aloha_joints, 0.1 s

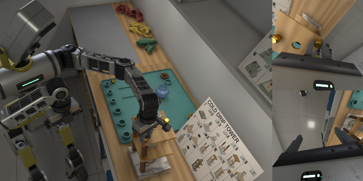R joints 105 11 -75 86 -76 109 -101, 403 4 361, 0 0 -100, 0 100 0, 110. L joints 97 28 -79 52 86 -105 -156, 580 250 291, 0 0 -100, 1 -100 0, 25. Torso joints 437. Base. Camera 1059 -234 1205, -54 48 -69, 63 77 4
[1.690, 0.492, -1.378, 0.910, 1.502, -1.836, -2.717, 0.22, 1.836, 0.187, -1.304, 1.496, -1.321, 1.897, -1.756, 1.00, 0.437, 0.000, 0.000, 0.000]

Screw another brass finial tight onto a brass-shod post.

[1.689, 0.493, -1.378, 0.909, 1.501, -1.836, -2.719, 0.00, 1.837, 0.186, -1.303, 1.494, -1.321, 1.898, -1.757, 1.00, 0.436, 0.000, 0.000, 0.000]
